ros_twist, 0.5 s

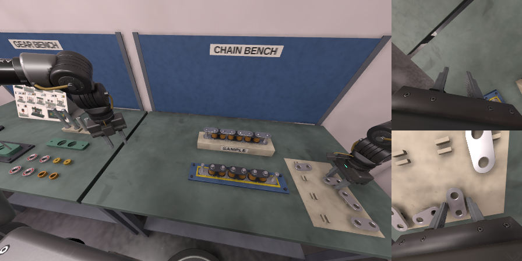R 538 -518 20, 0 -1 -100, 100 6 0, 46. L 431 404 171, 0 0 -100, 68 -73 0, 39. Base. Camera 133 17 561, 74 15 -66, 20 -98 0

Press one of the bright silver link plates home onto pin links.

right_twist: {linear: {x: -0.001, y: 0.000, z: 0.000}, angular: {x: 0.00, y: 0.00, z: -0.02}}
right_gripper: {position: 0.000}
left_twist: {linear: {x: 0.000, y: 0.000, z: 0.000}, angular: {x: 0.00, y: 0.00, z: 0.00}}
left_gripper: {position: 0.039}
cmd_vel: {linear: {x: 0.000, y: 0.000}, angular: {z: 0.000}}
